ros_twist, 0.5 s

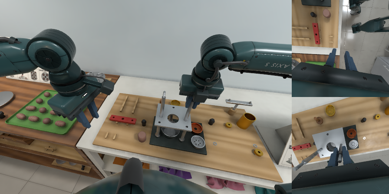R 397 -197 222, 17 -5 -98, -28 -96 0, 14. L 347 138 242, 1 0 -100, -90 44 -1, 28. Base. Camera 112 -8 538, 73 -7 -68, -9 -100 0

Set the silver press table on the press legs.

right_twist: {linear: {x: 0.001, y: 0.001, z: -0.022}, angular: {x: 0.00, y: 0.00, z: 0.00}}
right_gripper: {position: 0.008}
left_twist: {linear: {x: 0.000, y: 0.000, z: 0.000}, angular: {x: 0.00, y: 0.00, z: 0.00}}
left_gripper: {position: 0.028}
cmd_vel: {linear: {x: 0.000, y: 0.000}, angular: {z: 0.000}}
